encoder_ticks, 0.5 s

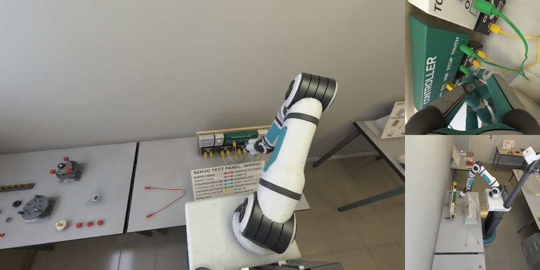R joints 32 52 119 -48 -24 -132, 528 -204 980, 51 4 -86, -74 52 -42, 18, tips 0 33 85, 5 -3 143, -6 -10 125, -6 3 144, 18 6 101. Torso joints 937. Base. Camera 16 174 1875, 59 -9 -80, -14 -99 0
2415,2639,3408,1506,1770,543,18,0,33,85,5,-3,143,-6,-10,125,-6,3,144,18,6,101,937,0,0,2048

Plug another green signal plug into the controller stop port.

2411,2641,3400,1500,1773,553,28,0,28,100,-12,5,128,-15,-20,106,9,-10,128,21,7,91,937,0,0,2048
